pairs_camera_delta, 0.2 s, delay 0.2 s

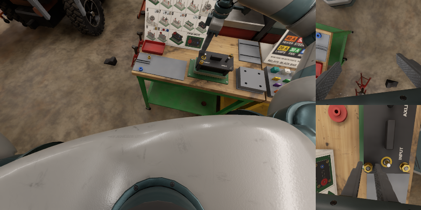R 258 -316 591, 0 36 93, -37 87 -34, 27. L -369 -365 416, 0 36 93, -98 16 -6, 128. Head -10 69. Camera 553, 0 -36 -93

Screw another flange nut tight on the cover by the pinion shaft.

R: position x=+0 y=-1 z=+0 rotation rx=+0.1 ry=-21.2 rz=-54.8 | L: rotation rx=+0.1 ry=+0.0 rz=+0.0
